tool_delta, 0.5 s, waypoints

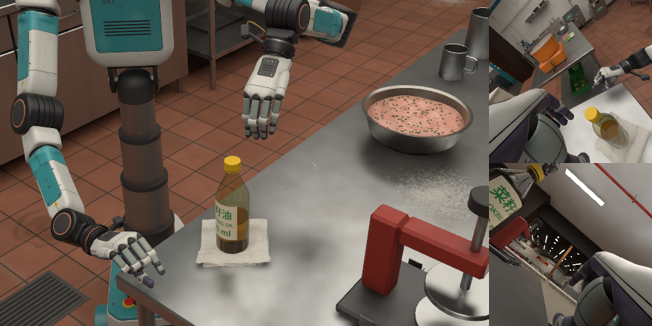R -171 860 908, 66 55 -51, 43 -84 -34, 27, tips 15 16 122, 15 79 123, 7 37 87, -8 32 78, -18 32 70. L 31 625 1095, 0 100 -1, 40 0 92, 55, tips 15 -13 122, 21 -83 123, 4 -83 123, -12 -83 120, -28 -84 106. Camera 914, 0 55 84, 100 -1 0

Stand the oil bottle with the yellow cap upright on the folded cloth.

R500500500500500500501t500499500i500501500m500500500r500500500l500500500 L473547484499501499501t500500500i500500500m500501500r500500500l500500500
